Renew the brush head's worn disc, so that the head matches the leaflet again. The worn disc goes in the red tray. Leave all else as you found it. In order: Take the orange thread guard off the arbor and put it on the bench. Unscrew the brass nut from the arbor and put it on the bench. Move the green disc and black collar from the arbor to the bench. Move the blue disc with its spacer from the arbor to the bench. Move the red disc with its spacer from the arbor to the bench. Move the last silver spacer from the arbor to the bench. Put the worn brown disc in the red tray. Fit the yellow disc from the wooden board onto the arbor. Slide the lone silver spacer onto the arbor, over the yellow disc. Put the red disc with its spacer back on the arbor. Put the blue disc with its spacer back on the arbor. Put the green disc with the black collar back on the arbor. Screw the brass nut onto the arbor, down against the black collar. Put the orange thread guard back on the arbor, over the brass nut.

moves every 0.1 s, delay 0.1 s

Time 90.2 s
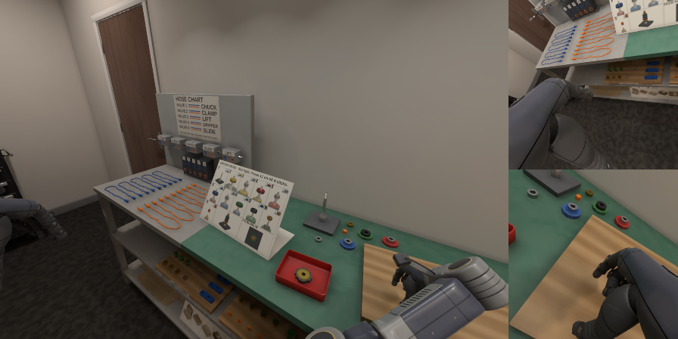C522 R603628351481598510546500589047t515505624i515589625m506543574r490541566l478540559e537611306 L406563321500600500509500400096t515512623i521394624m504394625r487393622l472396602e376573262

R545499475500515501500
R545499476500515500500
R546498476501516500500e525493507
R546498475501516500500e526491507
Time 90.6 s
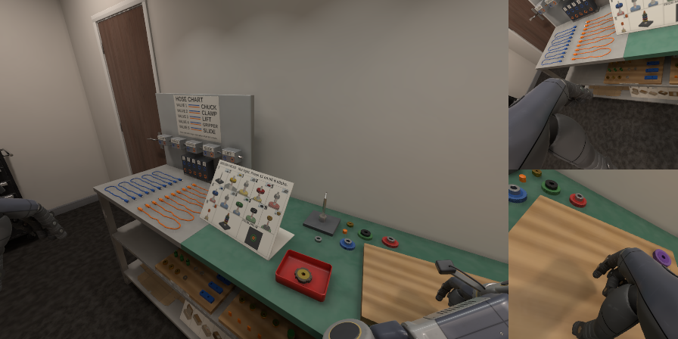C522 R624627340482597515566500575047t515505624i515589625m506543574r490541566l478540559e549609310 L406563321500600500509500400096t515512623i521394624m504394625r487393622l472396602e376573262

R545498475500515500500e527492505
R545498476501515500500e528492503
R545498475501515501500
R545498475501515500500
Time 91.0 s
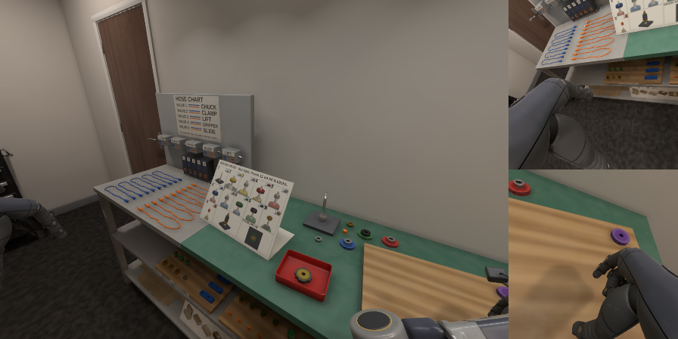C522 R642626331485597520580500560047t515505624i515589625m506543574r490541566l478540559e558606311 L406563321500600500509500400096t515512623i521394624m504394625r487393622l472396602e376573262

R545498476501516500500
R544498476500515500500
R538498479500513500500
R529499483501510499500e517492498
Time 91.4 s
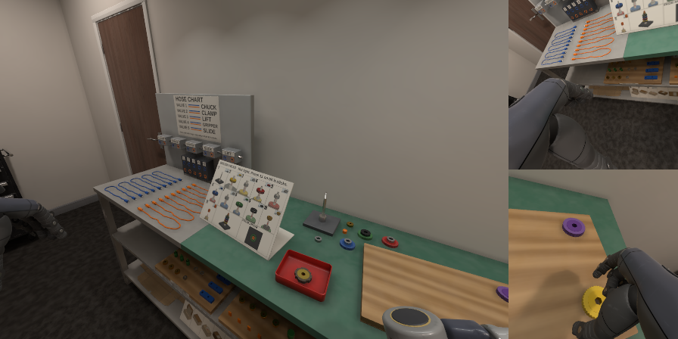C522 R663626320489597523592501538047t515505624i515589625m506543574r490541566l478540559e575602310 L406563321500600500509500400096t515512623i521394624m504394625r487393622l472396602e376573262

R517499490501506499500e509494499
R506499496
hold
hold
